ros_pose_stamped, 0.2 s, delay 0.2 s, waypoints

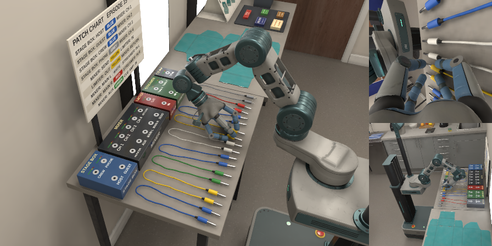R 422 -50 882, -74 4 -67, 43 -74 -53, 36, tips 0 -27 158, 28 0 157, 0 28 158, -28 0 158. Base. Camera 286 845 1758, 24 -69 -68, -94 -35 2
pose: {position: {x: 0.4220, y: -0.0499, z: 0.8823}, orientation: {x: -0.853, y: -0.324, z: 0.373, w: 0.166}}
gripper: {position: 0.0363}
thumb: {thumb_x: 0.0000, thumb_y: -0.0274, thumb_z: 0.1576}
index: {index_x: 0.0276, index_y: 0.0000, index_z: 0.1574}
middle: {middle_x: 0.0000, middle_y: 0.0279, middle_z: 0.1577}
ring: {ring_x: -0.0276, ring_y: 0.0000, ring_z: 0.1576}
base: {forward: 0.0000, left: 0.0000, turn_left: 0.000}

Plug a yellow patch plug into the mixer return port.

pose: {position: {x: 0.4212, y: -0.0493, z: 0.8778}, orientation: {x: -0.854, y: -0.325, z: 0.369, w: 0.167}}
gripper: {position: 0.0360}
thumb: {thumb_x: 0.0000, thumb_y: -0.0276, thumb_z: 0.1577}
index: {index_x: 0.0277, index_y: 0.0000, index_z: 0.1577}
middle: {middle_x: 0.0000, middle_y: 0.0276, middle_z: 0.1578}
ring: {ring_x: -0.0279, ring_y: 0.0000, ring_z: 0.1577}
